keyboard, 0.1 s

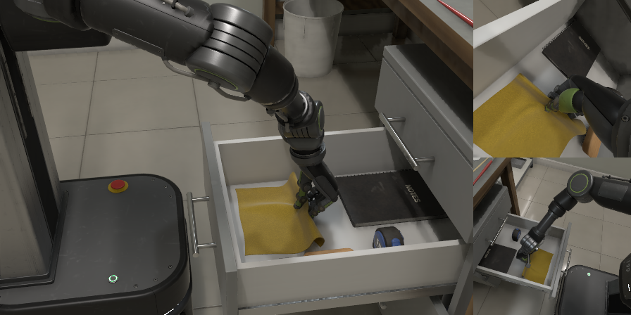R 129 723 830, -43 90 -6, 89 43 12, 0, tips 16 43 113, 25 57 111, 6 55 115, -11 51 111, -27 52 98. Camera 752, 0 59 81, 100 1 0

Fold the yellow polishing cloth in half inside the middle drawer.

> d8 f2 w1 j2
